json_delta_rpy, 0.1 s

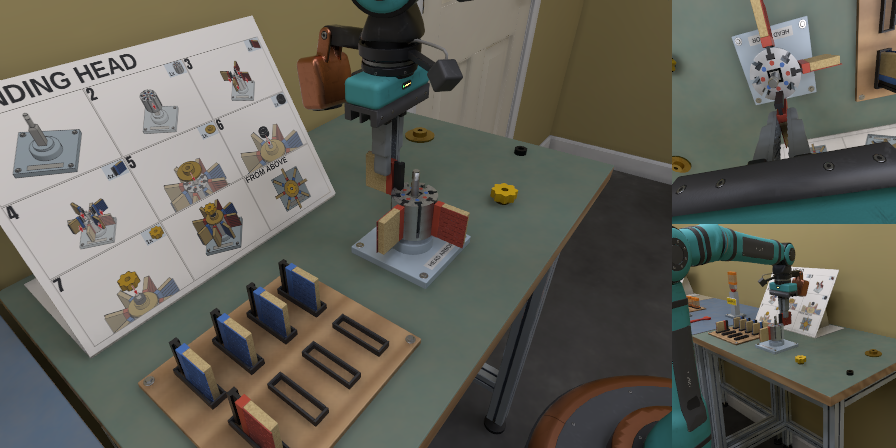R 443 364 122, 0 0 -100, -41 91 0, 10. Camera -6 640 408, 74 -33 -59, -43 -90 -4

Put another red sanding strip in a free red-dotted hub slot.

{"arm": {"position": {"x": 0.3, "y": -0.7, "z": -9.6}, "grip": 0.00}}
